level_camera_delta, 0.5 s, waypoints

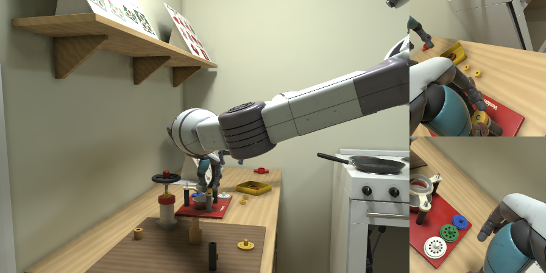R 120 292 1509, 0 100 0, -100 0 -1, 38, tips 22 18 153, 21 98 155, 8 54 93. L 13 341 1250, 0 100 -2, -69 -2 -72, 18, tips 21 -38 153, 34 -76 155, 9 -77 155. Base. Camera 457, 0 12 99, 100 1 0

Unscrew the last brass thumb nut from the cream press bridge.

R500500500500500500501t500500500i500499500m500500500 L500500501502413501484t502489497i499506498m500507497 B500500500
